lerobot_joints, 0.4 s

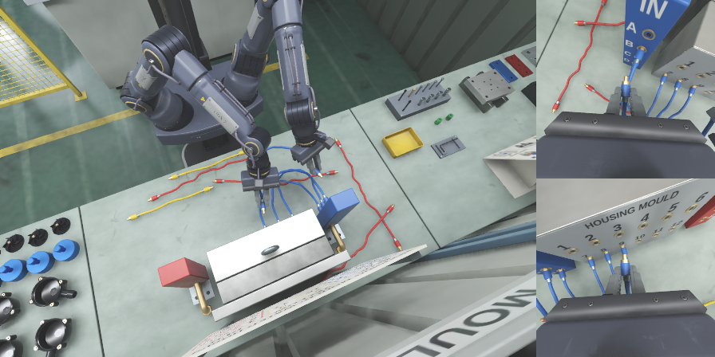R joints -53 54 -28 80 -25 42 65, 574 42 178, 49 -13 -86, -26 -97 0, 15. L joints -23 23 -22 104 -39 34 46, 543 243 206, 46 14 -87, 30 -95 0, 15. Torso joints 510. Base. Camera 821 -53 1019, -35 16 -92, 39 92 1
{"right_j1.pos": -53.3, "right_j2.pos": 54.0, "right_j3.pos": -28.5, "right_j4.pos": 80.3, "right_j5.pos": -24.9, "right_j6.pos": 42.5, "right_j7.pos": 64.7, "right_grip.pos": 14, "left_j1.pos": -23.4, "left_j2.pos": 22.7, "left_j3.pos": -21.8, "left_j4.pos": 103.5, "left_j5.pos": -38.8, "left_j6.pos": 33.5, "left_j7.pos": 46.4, "left_grip.pos": 14, "t1.pos": 509.9, "forward.pos": 0.0, "left.pos": 0.0, "turn_left.pos": 0.0}

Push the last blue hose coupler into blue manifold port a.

{"right_j1.pos": -50.1, "right_j2.pos": 62.2, "right_j3.pos": -21.1, "right_j4.pos": 67.8, "right_j5.pos": -24.1, "right_j6.pos": 42.9, "right_j7.pos": 55.5, "right_grip.pos": 0, "left_j1.pos": -4.1, "left_j2.pos": 24.6, "left_j3.pos": -8.6, "left_j4.pos": 93.9, "left_j5.pos": -25.9, "left_j6.pos": 31.8, "left_j7.pos": 12.7, "left_grip.pos": 0, "t1.pos": 509.9, "forward.pos": -0.2, "left.pos": 0.0, "turn_left.pos": 0.0}
